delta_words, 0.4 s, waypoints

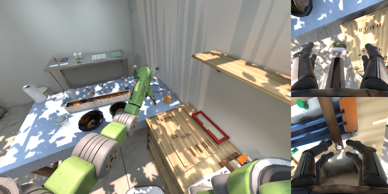R 664 698 -69, 0 100 0, 17 0 -99, 33, tips 19 -25 146, 18 24 147, -18 25 146, -18 -24 146. L 0 550 520, 0 100 0, 100 0 6, 126, tips 18 74 147, 18 -74 147, -18 -74 147, -18 74 147. Base. Camera 850, 0 68 73, 100 0 0

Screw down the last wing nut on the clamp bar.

R right 0 ccw 11 open 1t500500500i500500500m500500500r500500500 L right 0 tipaway 0 B500500500
